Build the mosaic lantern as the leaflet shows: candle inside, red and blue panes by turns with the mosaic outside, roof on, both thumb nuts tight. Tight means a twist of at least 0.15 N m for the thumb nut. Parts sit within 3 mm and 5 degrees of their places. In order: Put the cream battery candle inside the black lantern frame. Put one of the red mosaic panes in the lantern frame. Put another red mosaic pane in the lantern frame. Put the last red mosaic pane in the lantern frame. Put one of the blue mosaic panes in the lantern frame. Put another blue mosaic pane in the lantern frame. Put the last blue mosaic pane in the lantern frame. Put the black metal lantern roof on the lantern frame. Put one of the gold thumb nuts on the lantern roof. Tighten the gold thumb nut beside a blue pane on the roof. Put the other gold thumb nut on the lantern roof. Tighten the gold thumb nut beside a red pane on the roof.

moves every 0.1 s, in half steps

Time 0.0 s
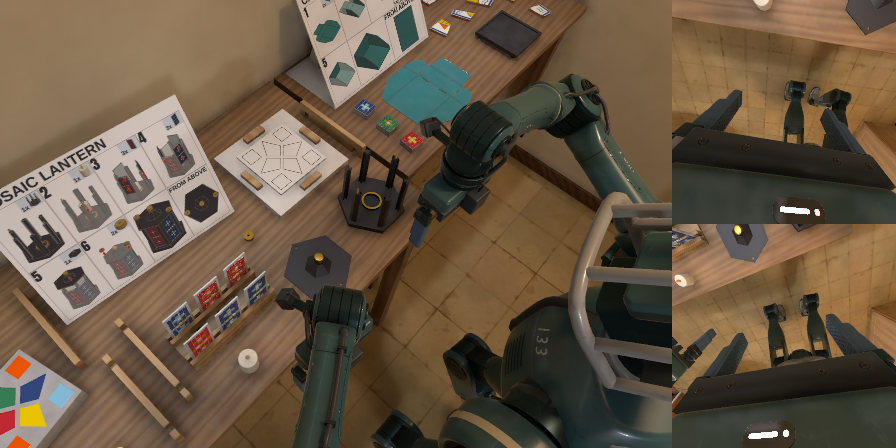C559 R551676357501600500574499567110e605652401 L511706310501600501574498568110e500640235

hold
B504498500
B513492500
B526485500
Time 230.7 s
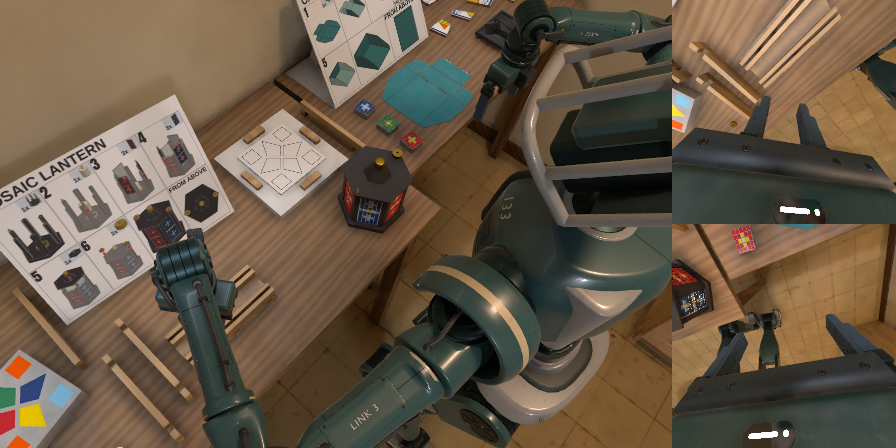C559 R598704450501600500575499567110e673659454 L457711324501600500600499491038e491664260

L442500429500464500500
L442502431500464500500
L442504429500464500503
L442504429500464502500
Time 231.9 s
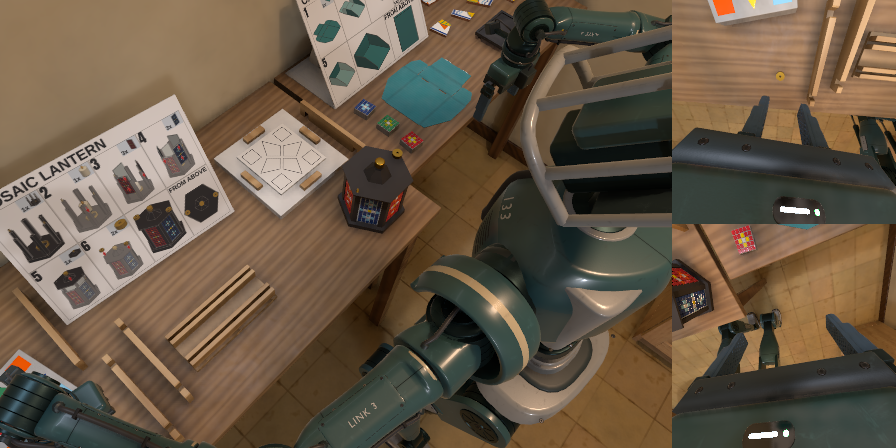C559 R598704450501600500575499567110e673659454 L419715282501600502575498566041e490664261

L481564483498490500500
L491584494
L497594495
L501596496
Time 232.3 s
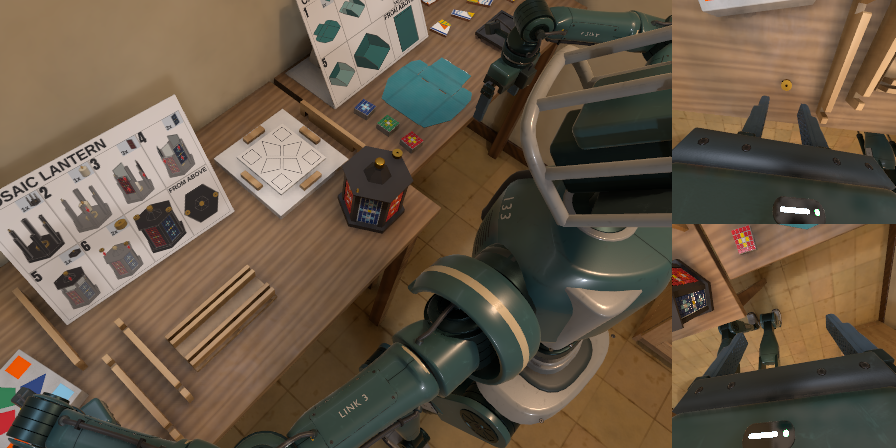C559 R598704450501600500575499567110e673659454 L417734280501600501574499568041e488667264

L500590498e491512512
L502570502e491508514
L501542504
L502522502
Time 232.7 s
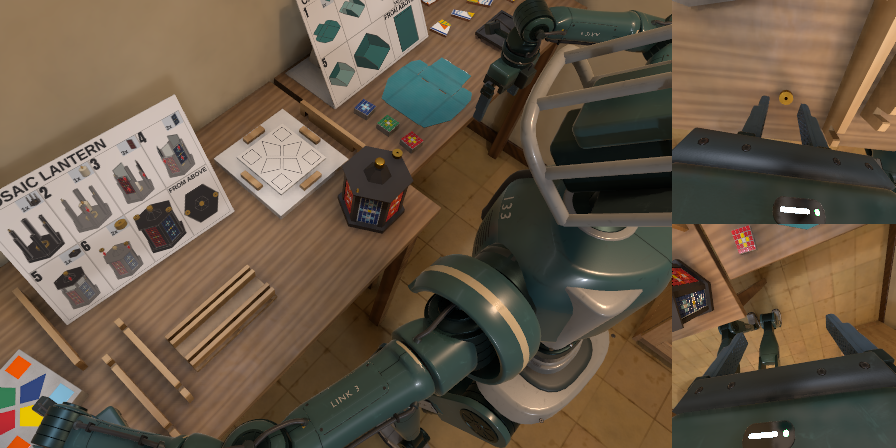C559 R598704450501600500575499567110e673659454 L418748280501600501574499567041e486670267

hold
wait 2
L500502500
L502506502500500500497
L501512504
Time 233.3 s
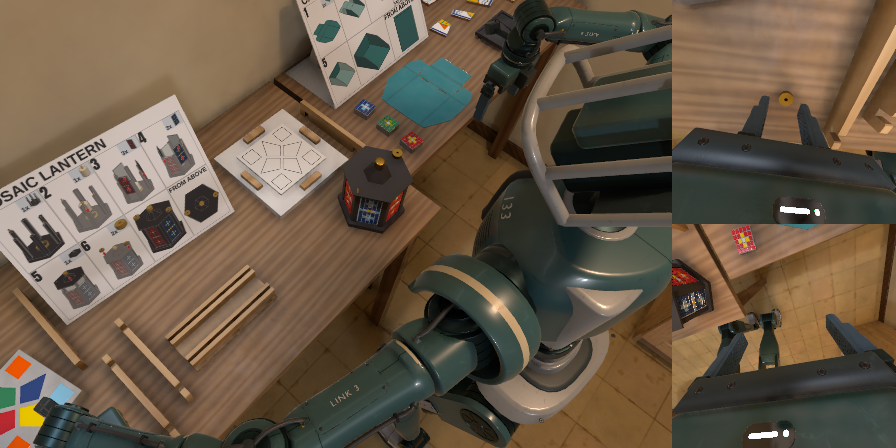C559 R598704450501600500575499567110e673659454 L418749281501600501574499568040e486670267

L502518502500500500495
L504522501
L504522501
L502522500
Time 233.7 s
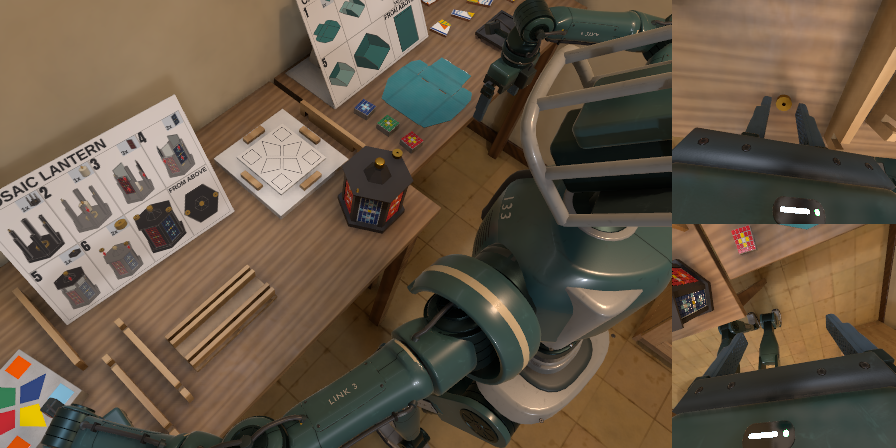C559 R598704450501600500575499567110e673659454 L419753281501600501574499568035e486672268

L500518498
L500514498
L502510498500500500497
hold
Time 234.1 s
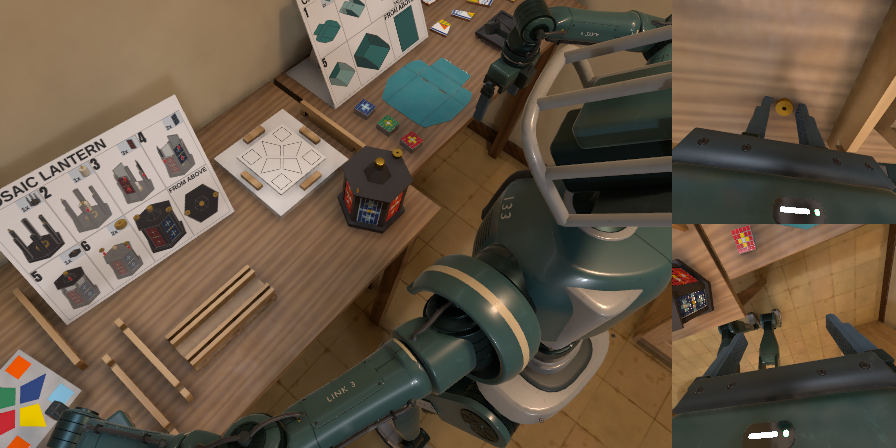C559 R598704450501600500575499567110e673659454 L419757281501600501574499567032e485673269

hold
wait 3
L500500500500500500468
hold
hold
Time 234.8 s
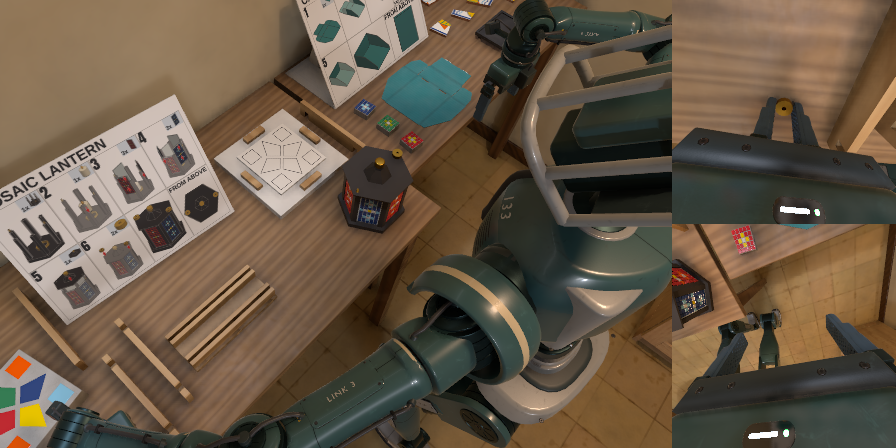C559 R598704450501600500575499567110e673659454 L419757281501600501574499567023e485673269

hold
hold
hold
L498484502
L498462502
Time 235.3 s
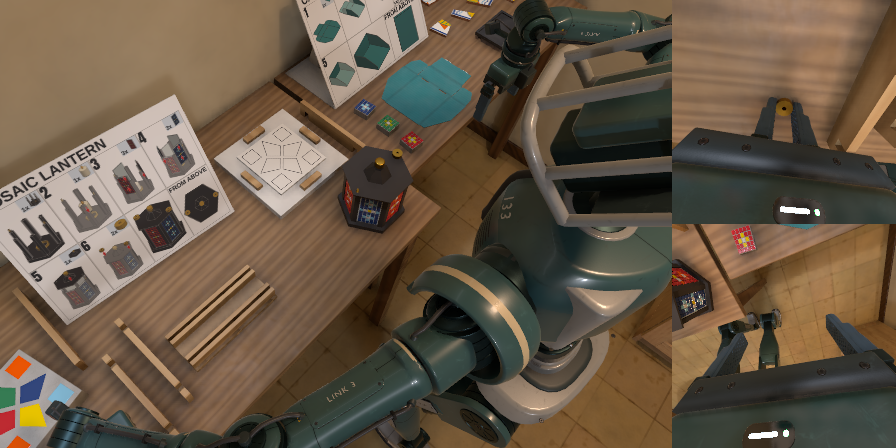C559 R598704450501600500575499567110e673659454 L419756281501600501574499567022e485673269

L500438500
L504422501
L513424517500498500500
L525436534
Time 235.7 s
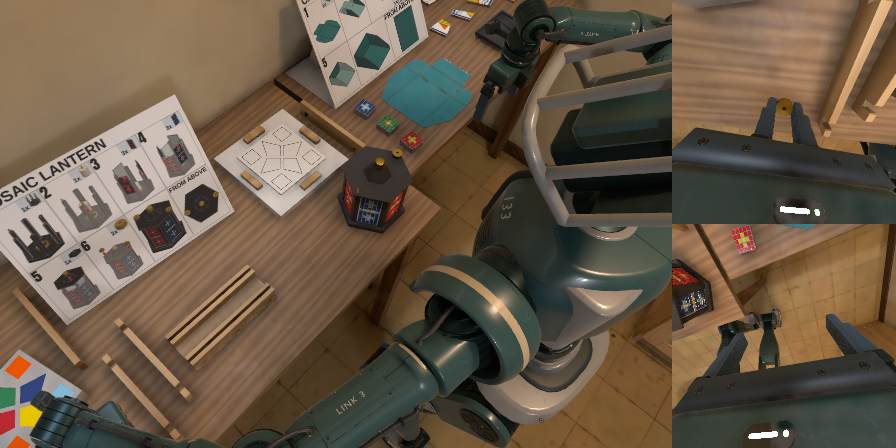C559 R598704450501600500575499567110e673659454 L420740282500600501573499568022e489667263

L540450550500498500500
L548462560
L550466567500496498500
L554468570
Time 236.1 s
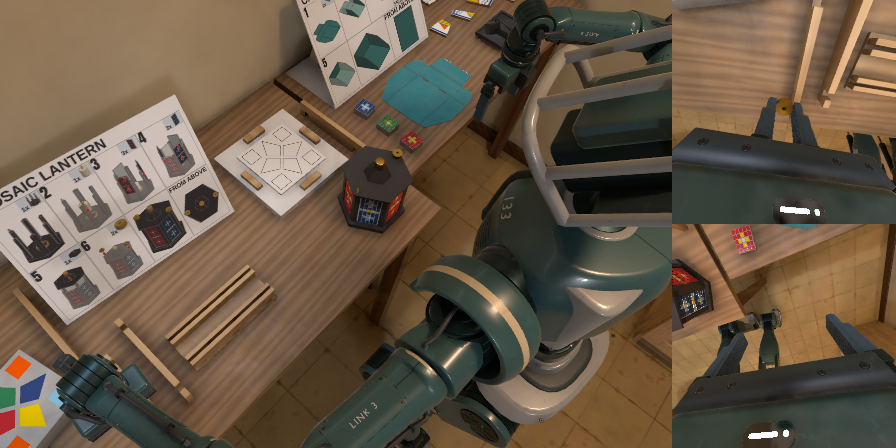C559 R598704450501600500575499567110e673659454 L430731295500600500572500569022e493664258

L556466568502496498500
L559464567
L559464565500498500500
L559466565500496500500
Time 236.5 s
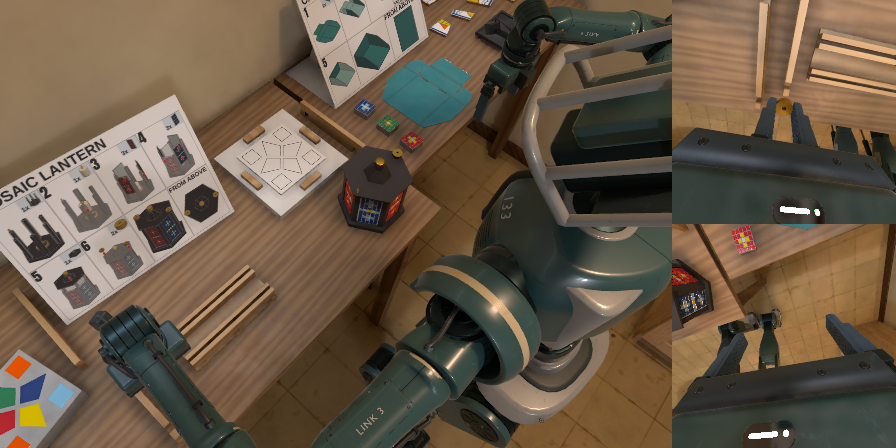C559 R598704450501600500575499567110e673659454 L443723309500600501571500571022e495662256

L559468565500496498500
L557470566
L559470565500498498500
L563468566500496498500
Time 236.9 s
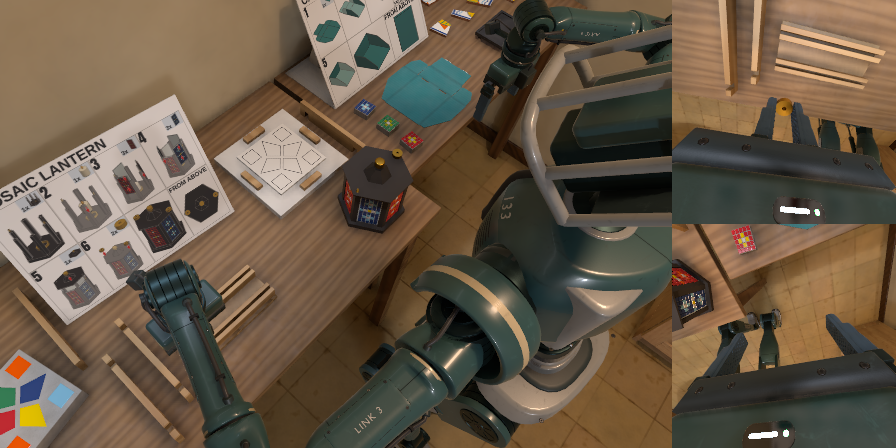C559 R598704450501600500575499567110e673659454 L456716324500600501569500573022e493663258

L561470567
L558476571500498498500
L557486573
L558494571500498500500e467508546
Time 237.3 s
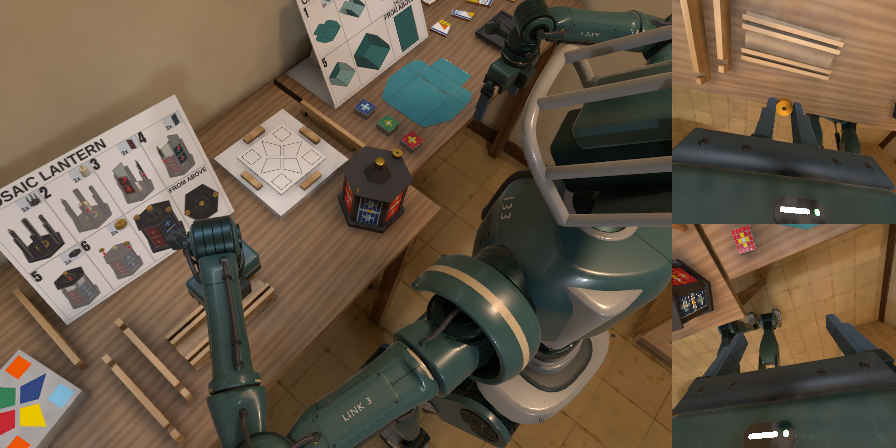C559 R598704450501600500575499567110e673659454 L470710339500600501567499574022e487666266

L558498571500496500500e465506554
L558498571e466508560
L557496574
L555496576502498500500
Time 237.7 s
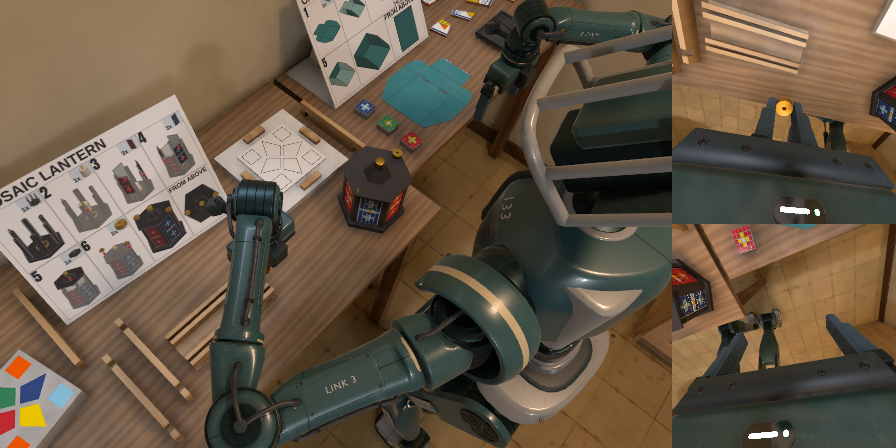C559 R598704450501600500575499567110e673659454 L483710355500600500566500575022e479668280

L556496576
L559496575500498498500
L557498573500496498500
L556498570
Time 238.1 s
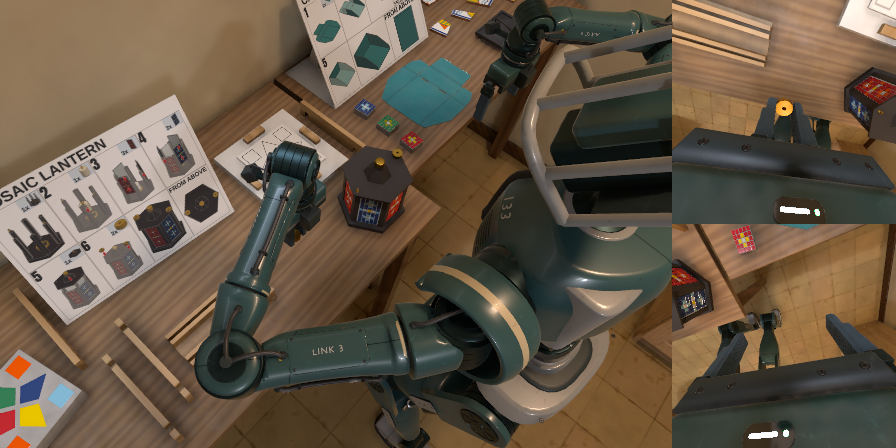C559 R598704450501600500575499567110e673659454 L496709371501600501564499577022e474670299

L556498570500498500500
L557498573500498500500e501498597
L561498575502498500500e507490596
L562496578502498500500e512478593
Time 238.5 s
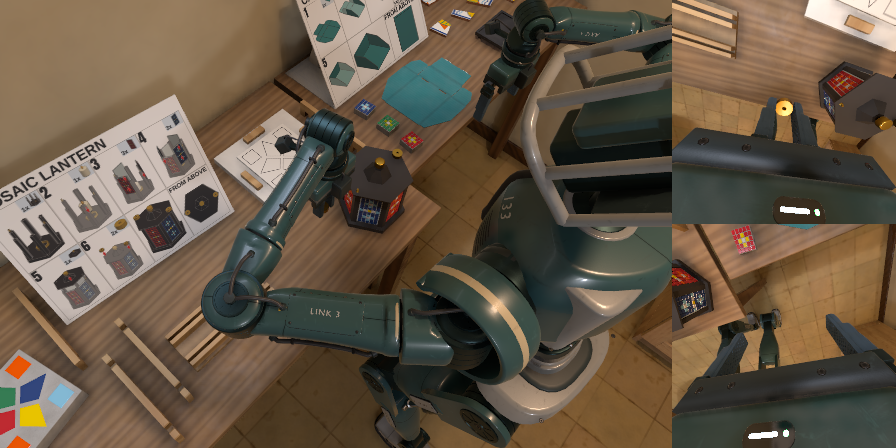C559 R598704450501600500575499567110e673659454 L509708387500600501563500578022e475670321

L563498576e518474592
L558502569500498498500
L550510561500496498500
L542518551
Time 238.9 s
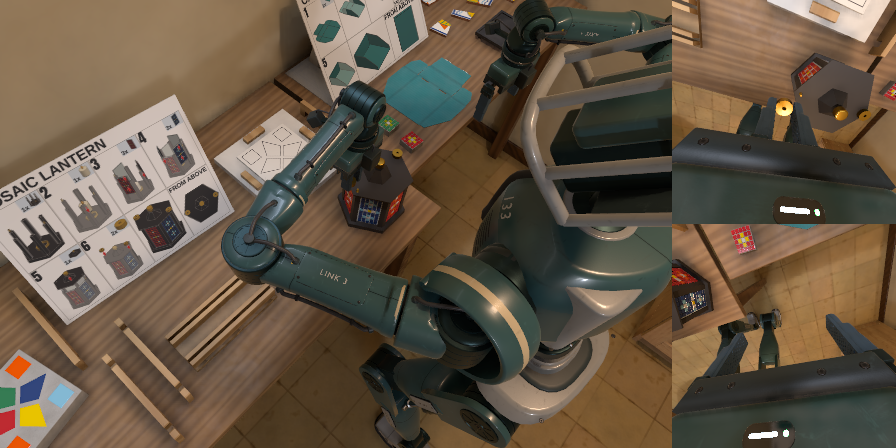C559 R598704450501600500575499567110e673659454 L522709402501600500561499579022e480667340

L526526530
L509528512502500500500
L500518502
hold
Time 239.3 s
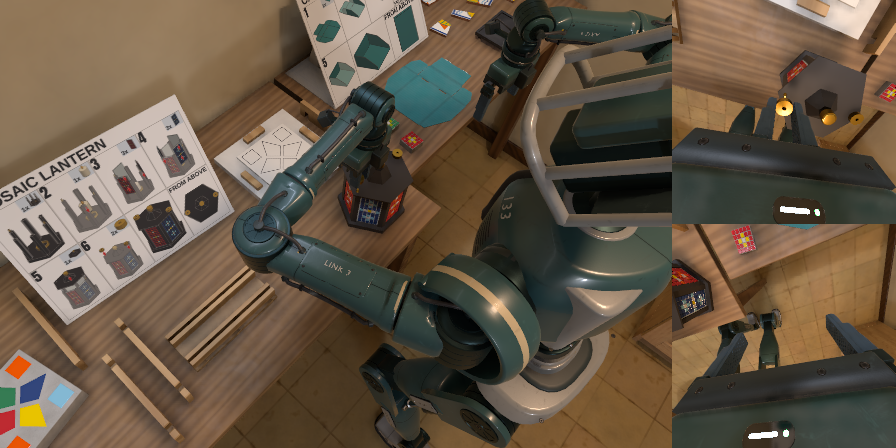C559 R598704450501600500574499567110e673659454 L526714407500600501561499579022e482670344

hold
L500500500
hold
L500504500
L502508500
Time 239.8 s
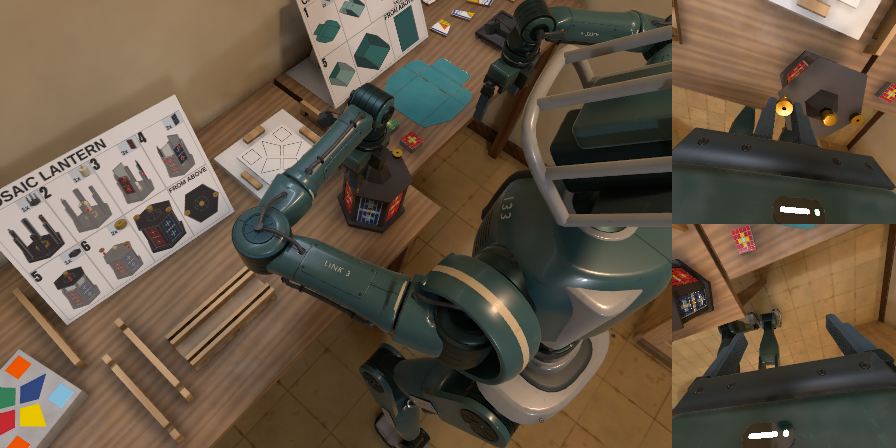C559 R598704450501600500575499567110e673659454 L526715407500600501561499579022e482670344

L502514500
L502516500
L504518501
L504516501
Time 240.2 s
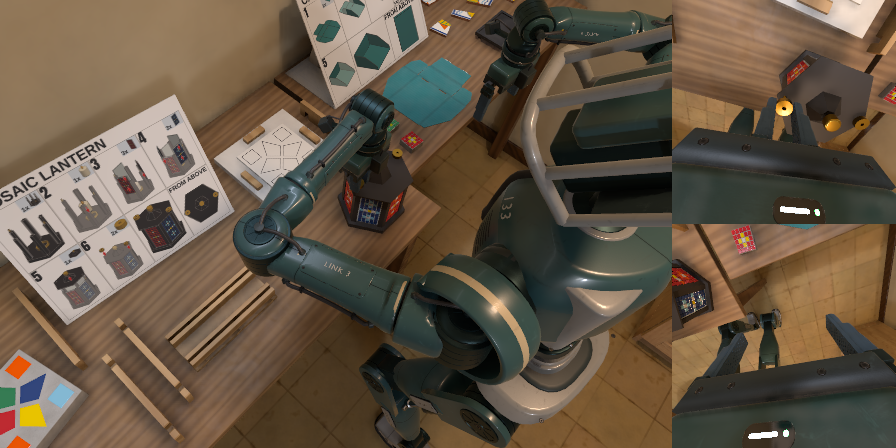C559 R598704450501600500575499567110e673659454 L526719407500600501561499579022e482672344

L502512502
L500508500
L500506500
L500502500
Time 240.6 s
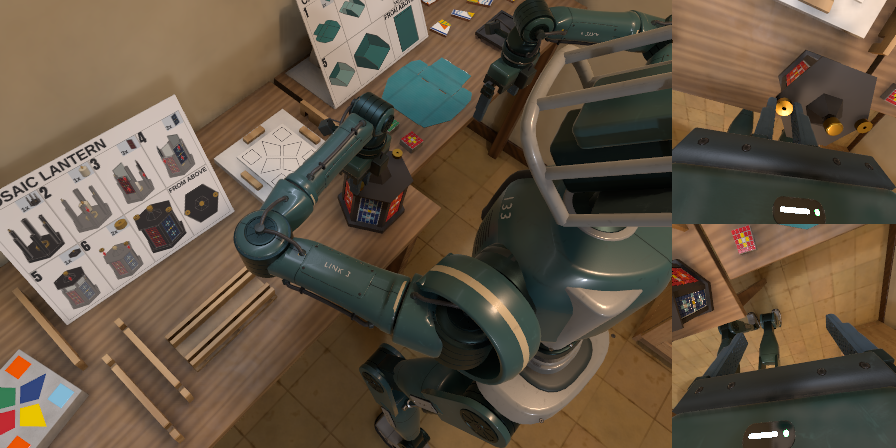C559 R598704450501600500575499567110e673659454 L527720407500600501561499579022e482673344

hold
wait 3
L500502498
hold
L500504500
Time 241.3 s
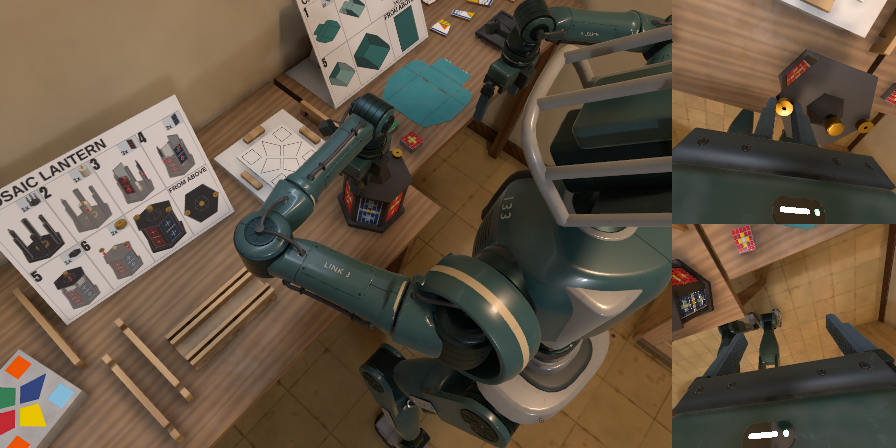C559 R598704450501600500575499567110e673659454 L527720407500600501561499579022e482673344

L500504500
L500504500
L500504500
L500504500
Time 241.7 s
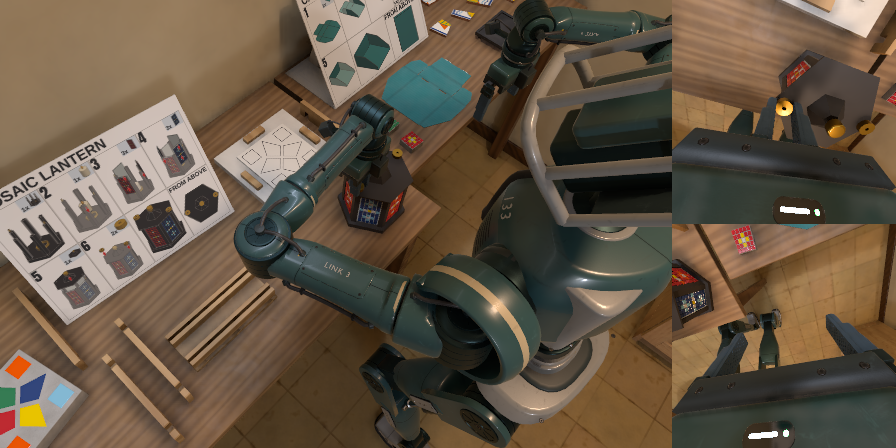C559 R598704450501600500575499567110e673659454 L527721407500600501561499579022e482673344

L500506500
L500506500
L500504502
L500504502
L500504502
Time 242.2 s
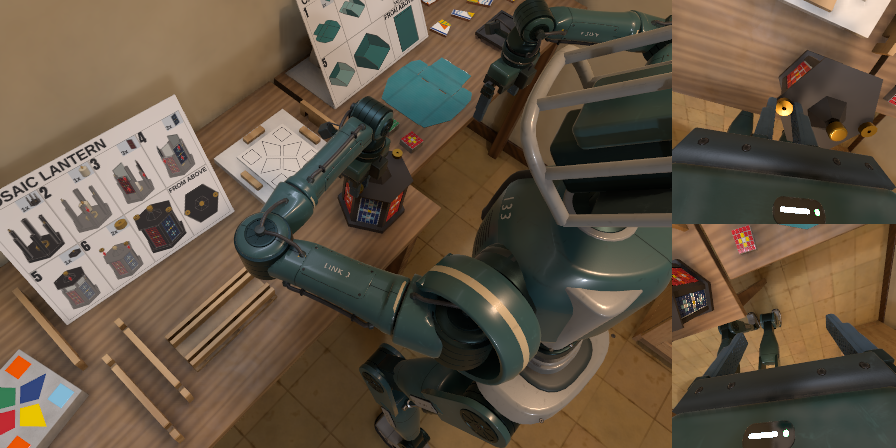C559 R598704450501600500574499567110e673659454 L526722407500600501561499579022e483674344

L500500500
hold
L500500502
hold
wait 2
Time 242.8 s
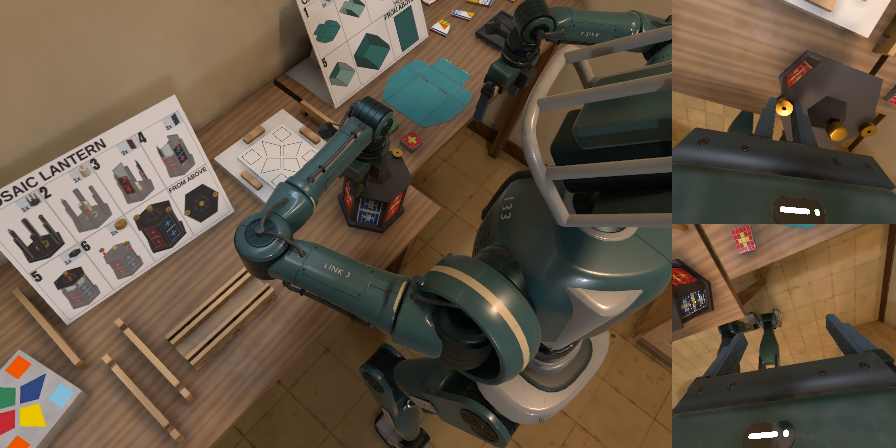C559 R598704450501600500575499567110e673659454 L526722407500600501561499579022e483674344

L500500502500500500504
hold
hold
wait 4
L500500502500504500500
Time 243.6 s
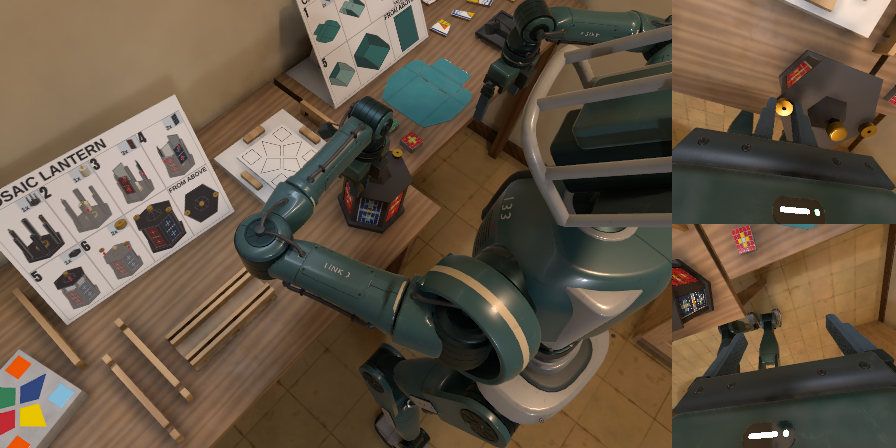C559 R598704450501600500575499567110e673659454 L526722407501600501561499579022e483674344

L500500502500516500500
L500500502500526500500
L500500502500530500500
L500500502500530500500
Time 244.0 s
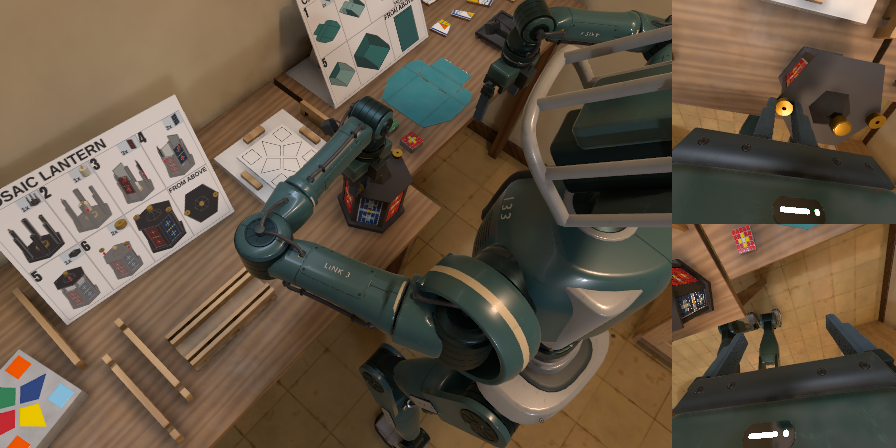C559 R598704450501600500575499567110e673659454 L527722406501600500573499568022e483674344

L500500502500530500500
L500500502500530500500
L502500502500532500500
L502500502500532500500
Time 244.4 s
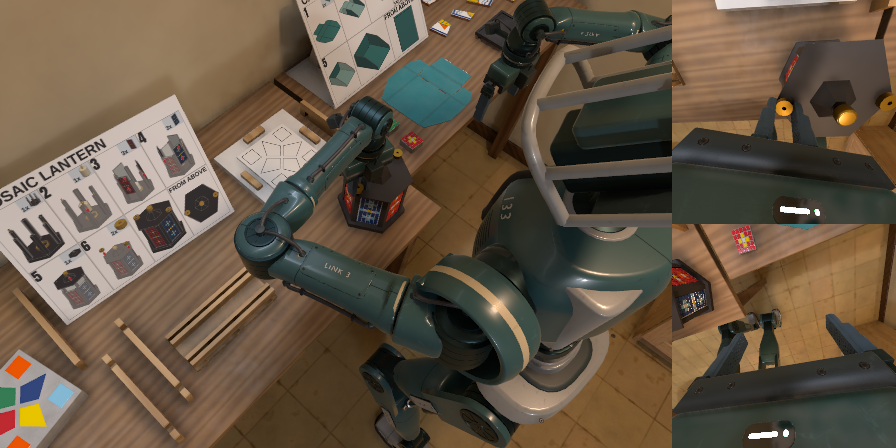C559 R598704450501600500575499567110e673659454 L527723406501600500587499550022e483674344

L502500502502530500500
L500500502502530500500
L500500502500532500500
L502500502500532500500
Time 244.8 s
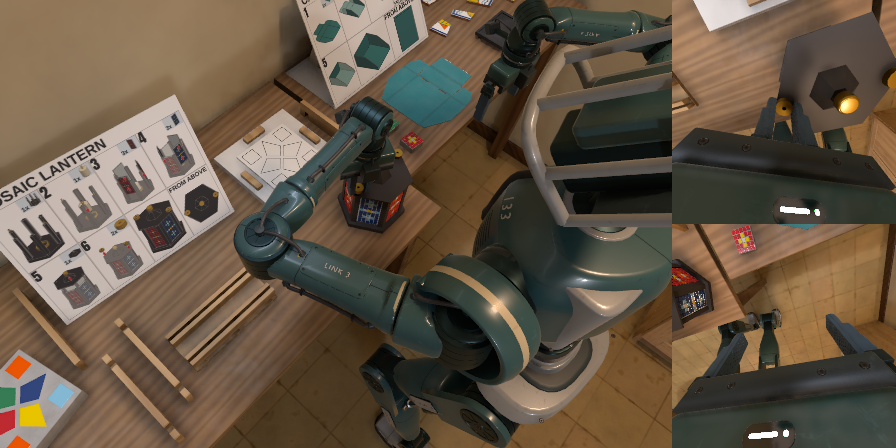C559 R598704450501600500575499567110e673659454 L527723405501600500596499528022e482674344

L502500502500530500500
L502500502500530498500
L500500502500532498500
L500500502500532500500
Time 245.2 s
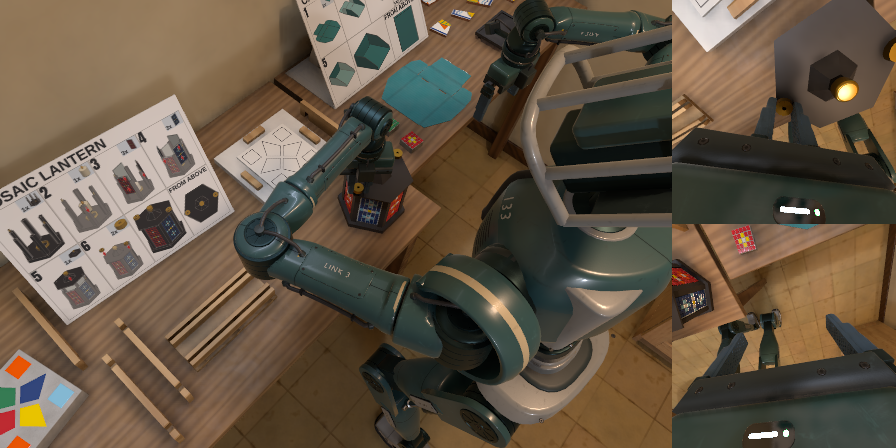C559 R598704450501600500575499567110e673659454 L527722404501600499600499505022e482673343

L500500502500530500500
L502500502500526500500
L502500502500516500500
hold
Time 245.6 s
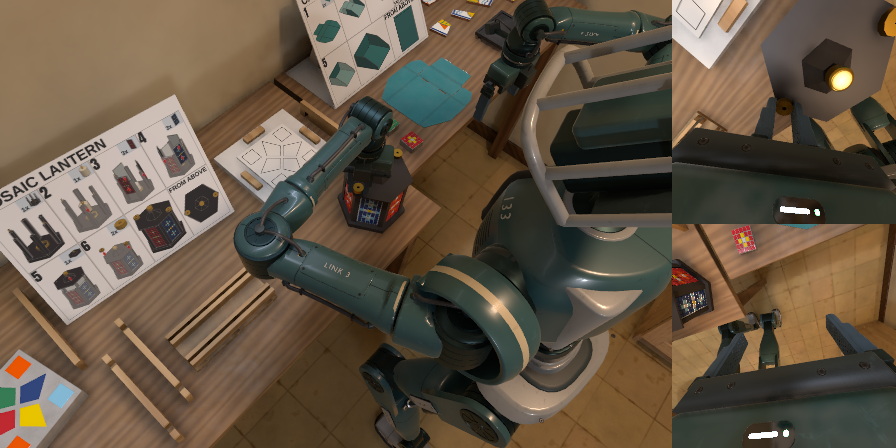C559 R598704450501600500575499567110e673659454 L526723404501600499599499488022e482673344

hold
L502500502500510500500
L499500504500540498500
L499500504500566498500
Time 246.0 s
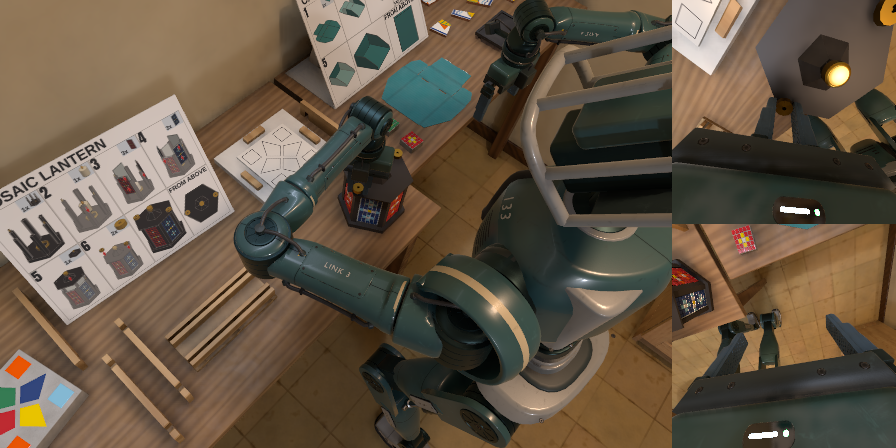C559 R598704450501600500575499567110e673659454 L526722404501600498597498474022e482673344

L499500504500576500500
L502500502500580500500
L502500502500580498500
L502500502500578498500
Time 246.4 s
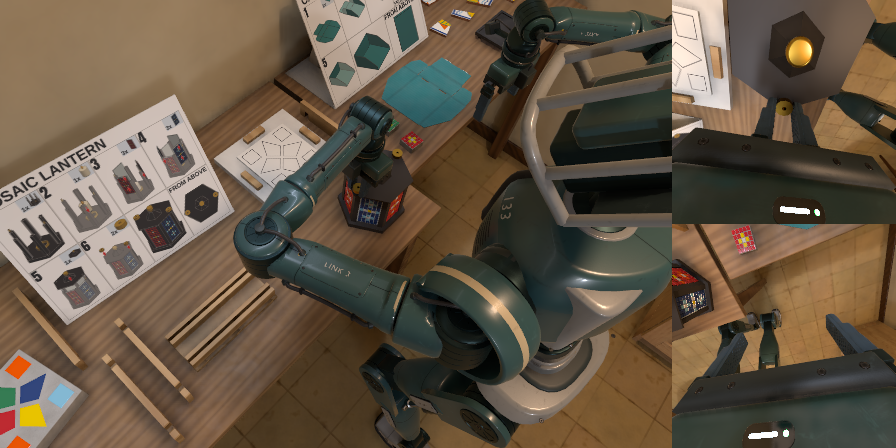C559 R598704450501600500575499567110e673659454 L525723403500600497566498425022e482673344

L502500502500578500500
L502500502500580500500
L502500502500580498500
L502500502500578498500
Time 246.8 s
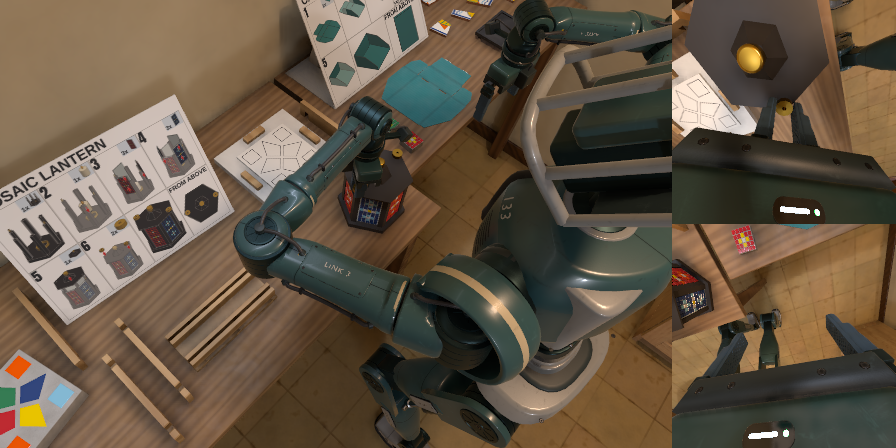C559 R598704450501600500575499567110e673659454 L523723403499600498512498401022e482673344

L502500502498578500500
L502500502498580500500
L502500502500580498500
L502500502500578498500
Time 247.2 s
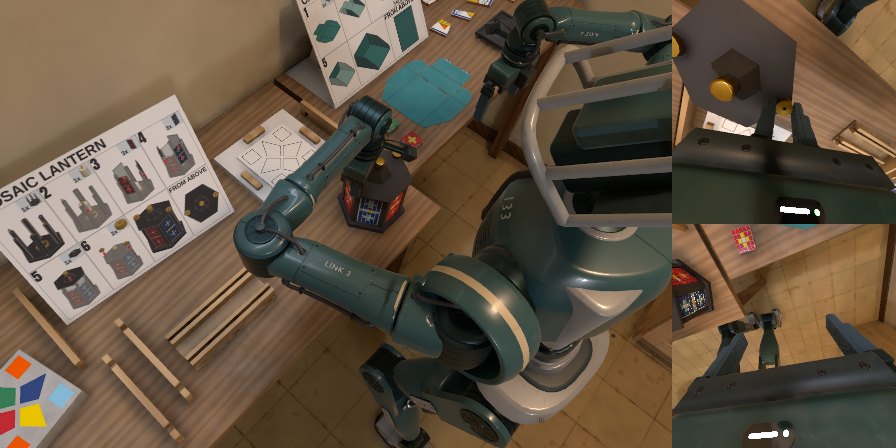C559 R598704450501600500575499567110e673659454 L522723404498600497454497411022e482672344

L503500503500578500500
L503500503500580500500
L503500503500578498500
L503500503500578498500
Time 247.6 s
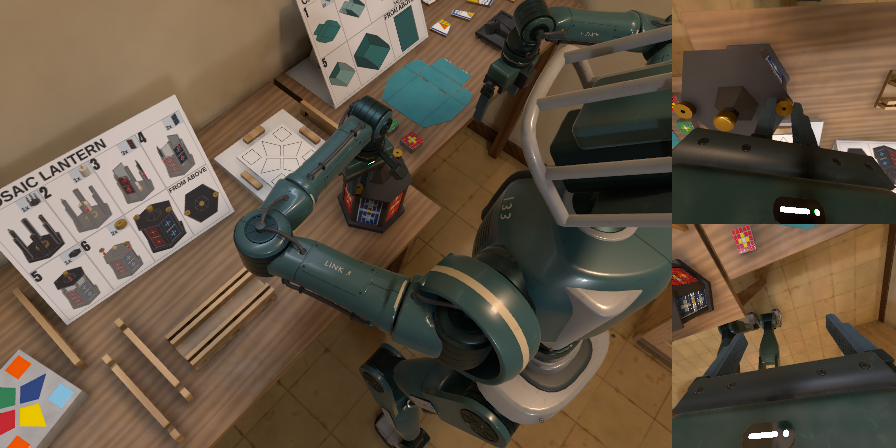C559 R598704450501600500574499567110e673659454 L521723405497600498412497453022e482672344

L503500503500578500500
L502500502500578500500
L502500502500570498500
L502500502500540498500
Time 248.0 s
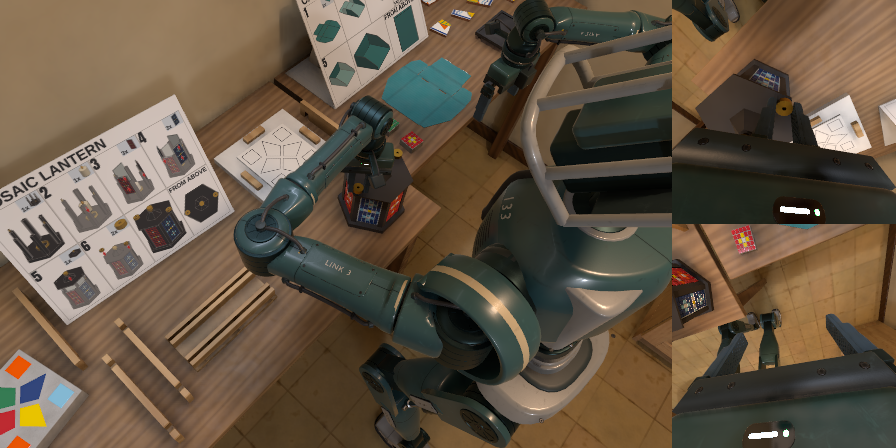C559 R598704450501600500575499567110e673659454 L522723407497600499400497508022e482672344

hold
hold
L500500500500500500514
L500500500500500500513
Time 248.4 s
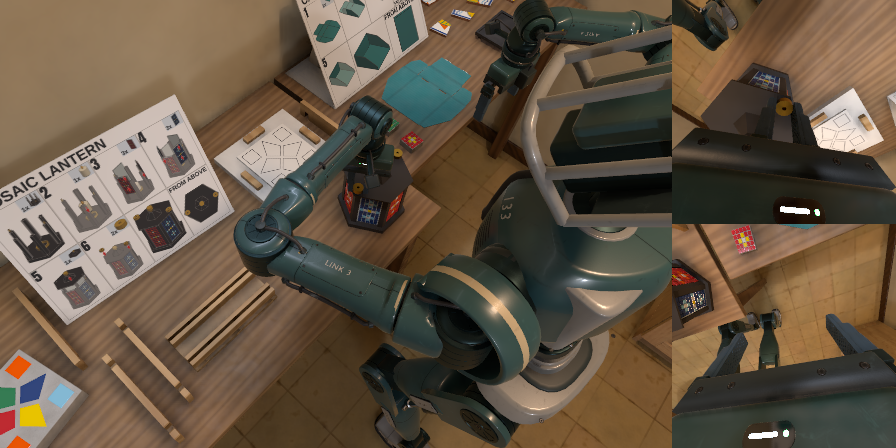C559 R598704450501600500575499567110e673659454 L522723407497600500401497513022e482672344

hold
hold
hold
hold
L500500500500486500500
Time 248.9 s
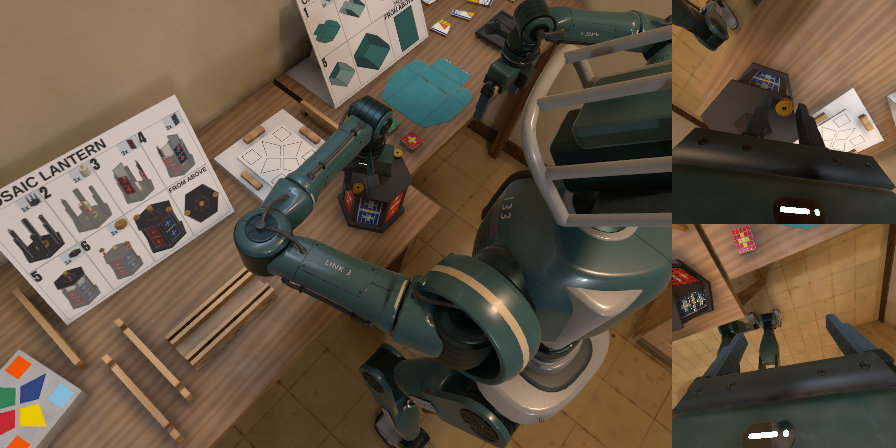C559 R598704450501600500575499567110e673659454 L522723407497600500401497513035e482672344

L500500500500440500500
L500500498500400500500
L500500498502386500500
L500500498502384502500
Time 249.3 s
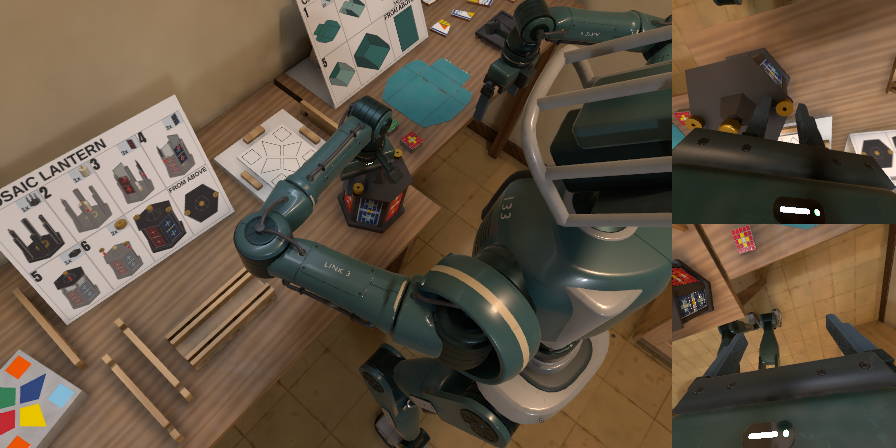C559 R598704450501600500575499567110e673659454 L522723405498600499413497451035e482673344

L500500500500382502500
L502500500500382500500
L500502500502382500500
L498502500502384500500
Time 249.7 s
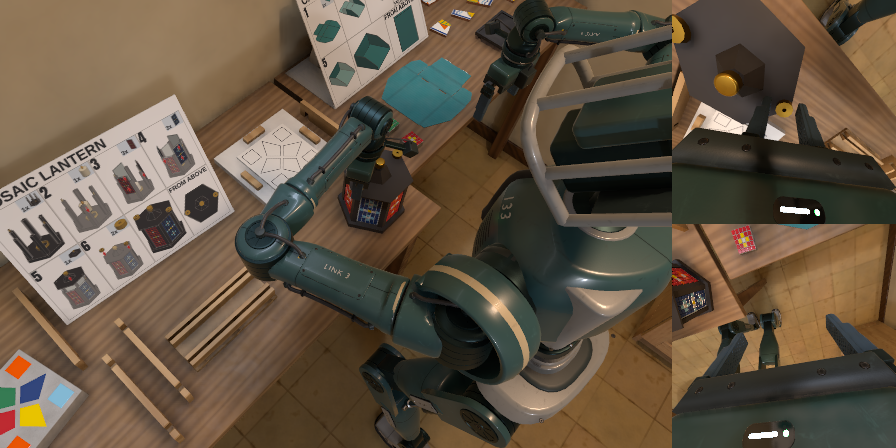C559 R598704450501600500575499567110e673659454 L523723403499600498484497401035e483676344

L500500500500384500500
L500500500500382500500
L500500500500382502500
L500500500500384502500
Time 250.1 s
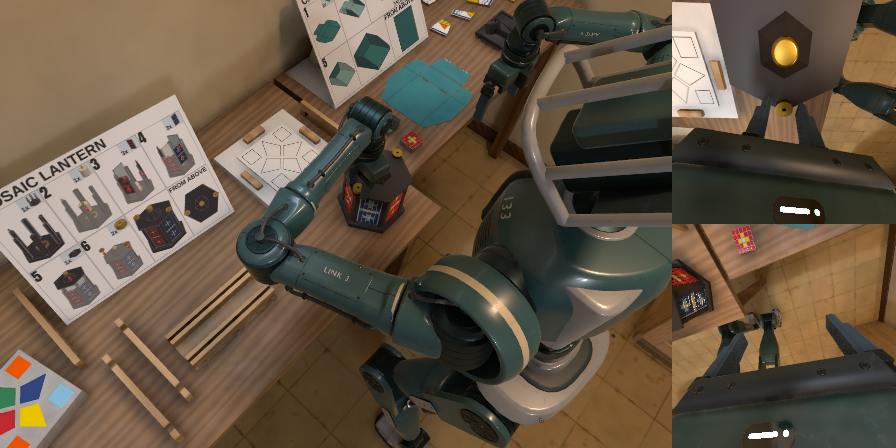C559 R598704450501600500575499567110e673659454 L525723403501600498567498426035e483679344

L500500500502384500500
L500500500502398500500
L500500500500442500500
hold
